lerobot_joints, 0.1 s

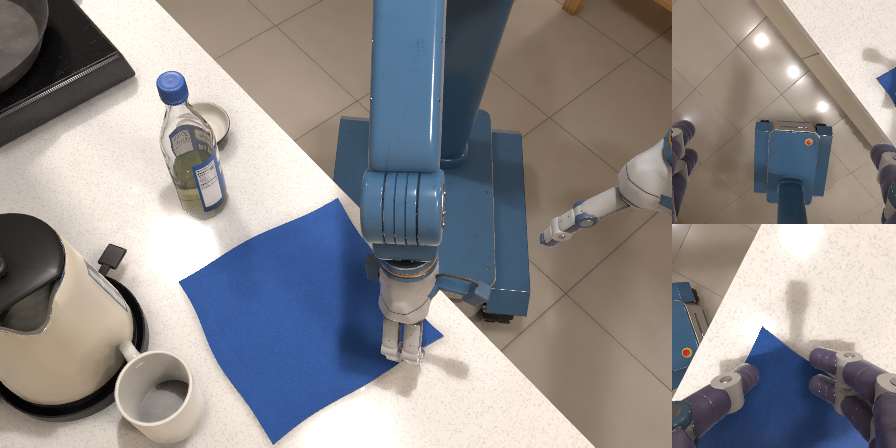R joints 124 -9 67 18 -50 10, 676 -109 40, 10 17 -98, 97 -23 5, 37, tips 0 -28 146, 12 27 147, -12 27 147. L joints 142 -17 68 14 -72 97, 619 87 188, 0 0 -100, 1 -100 0, 126, tips 0 75 145, 12 -74 147, -12 -74 147. Torso joints 727. Camera 967 -191 765, -50 -3 -86, -9 100 2
{"right_j1.pos": 124.2, "right_j2.pos": -9.3, "right_j3.pos": 67.5, "right_j4.pos": 18.3, "right_j5.pos": -49.8, "right_j6.pos": 10.2, "right_grip.pos": 30, "right_thumb_x.pos": 0.0, "right_thumb_y.pos": -27.8, "right_thumb_z.pos": 145.6, "right_index_x.pos": 11.5, "right_index_y.pos": 26.7, "right_index_z.pos": 146.5, "right_middle_x.pos": -11.5, "right_middle_y.pos": 26.7, "right_middle_z.pos": 146.5, "left_j1.pos": 141.6, "left_j2.pos": -17.3, "left_j3.pos": 68.2, "left_j4.pos": 13.7, "left_j5.pos": -71.5, "left_j6.pos": 97.5, "left_grip.pos": 100, "left_thumb_x.pos": 0.0, "left_thumb_y.pos": 75.1, "left_thumb_z.pos": 145.4, "left_index_x.pos": 11.5, "left_index_y.pos": -74.1, "left_index_z.pos": 146.5, "left_middle_x.pos": -11.5, "left_middle_y.pos": -74.1, "left_middle_z.pos": 146.5, "t1.pos": 726.6}

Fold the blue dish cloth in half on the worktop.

{"right_j1.pos": 123.8, "right_j2.pos": -9.3, "right_j3.pos": 68.1, "right_j4.pos": 19.0, "right_j5.pos": -48.4, "right_j6.pos": 10.1, "right_grip.pos": 30, "right_thumb_x.pos": 0.0, "right_thumb_y.pos": -28.7, "right_thumb_z.pos": 146.0, "right_index_x.pos": 11.5, "right_index_y.pos": 27.3, "right_index_z.pos": 146.9, "right_middle_x.pos": -11.5, "right_middle_y.pos": 27.3, "right_middle_z.pos": 146.9, "left_j1.pos": 141.6, "left_j2.pos": -17.3, "left_j3.pos": 68.2, "left_j4.pos": 13.7, "left_j5.pos": -71.6, "left_j6.pos": 97.5, "left_grip.pos": 100, "left_thumb_x.pos": 0.0, "left_thumb_y.pos": 75.1, "left_thumb_z.pos": 145.4, "left_index_x.pos": 11.5, "left_index_y.pos": -74.1, "left_index_z.pos": 146.5, "left_middle_x.pos": -11.5, "left_middle_y.pos": -74.1, "left_middle_z.pos": 146.5, "t1.pos": 726.6}
